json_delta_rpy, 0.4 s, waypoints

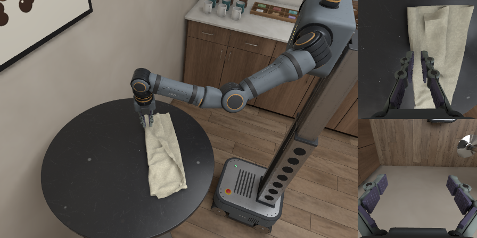R 403 -337 1417, 0 0 -100, 0 100 0, 106. L 573 463 1127, -2 -7 -100, -85 -52 5, 13. Camera 223 1088 1908, 22 -65 -73, -93 -38 5

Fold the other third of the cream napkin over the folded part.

{"right": {"position": {"x": 0.0, "y": 0.1, "z": 0.0}, "rotation": {"roll": 0.0, "pitch": -0.1, "yaw": 0.0}}, "left": {"position": {"x": 0.0, "y": 1.6, "z": -0.2}}}
